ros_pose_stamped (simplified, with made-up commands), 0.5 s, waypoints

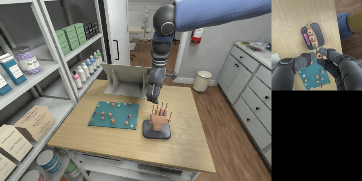R 620 -118 1146, -6 2 -100, -87 49 7, 3, tips 0 -13 176, 15 14 178, -15 11 177. Camera 142 -9 1569, 79 -2 -61, -3 -100 0
pose: {position: {x: 0.6200, y: -0.1180, z: 1.1458}, orientation: {x: 0.504, y: -0.863, z: -0.025, w: 0.023}}
gripper: {position: 0.0032}
thumb: {thumb_x: 0.0000, thumb_y: -0.0131, thumb_z: 0.1759}
index: {index_x: 0.0152, index_y: 0.0143, index_z: 0.1785}
middle: {middle_x: -0.0152, middle_y: 0.0110, middle_z: 0.1771}

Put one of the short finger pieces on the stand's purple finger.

pose: {position: {x: 0.6246, y: -0.1179, z: 1.1167}, orientation: {x: 0.504, y: -0.863, z: -0.024, w: 0.027}}
gripper: {position: 0.0025}
thumb: {thumb_x: 0.0000, thumb_y: -0.0126, thumb_z: 0.1756}
index: {index_x: 0.0152, index_y: 0.0121, index_z: 0.1776}
middle: {middle_x: -0.0152, middle_y: 0.0117, middle_z: 0.1775}
